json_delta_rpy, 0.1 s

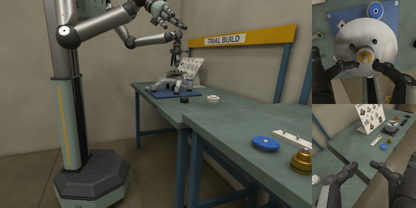R 611 -397 1193, 76 -36 -54, -43 -90 0, 25, tips 0 -22 145, 23 100 131, 0 21 147, -23 102 129. L 630 257 988, 0 0 -100, 14 -99 0, 31, tips 0 26 129, 23 -95 135, 0 -23 131, -23 -96 135. Base. Camera 559 -1164 1088, -6 96 -28, 100 6 1

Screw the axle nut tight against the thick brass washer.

{"left": {"position": {"x": -7.5, "y": 10.3, "z": 3.2}, "rotation": {"roll": 0.0, "pitch": -0.1, "yaw": 1.7}}}
